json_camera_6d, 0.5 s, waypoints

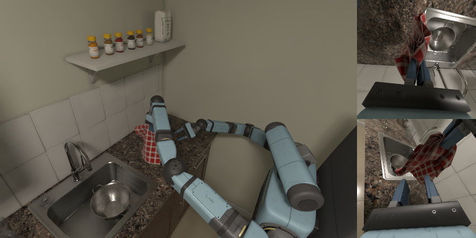R -8 105 1162, -89 40 -24, -42 -91 5, 36. L -147 57 1088, -20 83 52, -53 35 -77, 7. Camera 1921, 6 -84 -54
{"right": {"position": [-0.008, 0.105, 1.162], "rotation": [0.194, -0.147, -0.970, -0.418, -0.907, 0.053], "gripper": 0.036}, "left": {"position": [-0.147, 0.057, 1.088], "rotation": [0.824, 0.426, -0.374, -0.532, 0.353, -0.770], "gripper": 0.007}}

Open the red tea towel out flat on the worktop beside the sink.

{"right": {"position": [-0.031, 0.095, 1.180], "rotation": [0.296, -0.404, -0.865, -0.252, -0.907, 0.338], "gripper": 0.036}, "left": {"position": [-0.130, 0.053, 1.101], "rotation": [0.960, 0.276, -0.052, -0.182, 0.471, -0.863], "gripper": 0.004}}
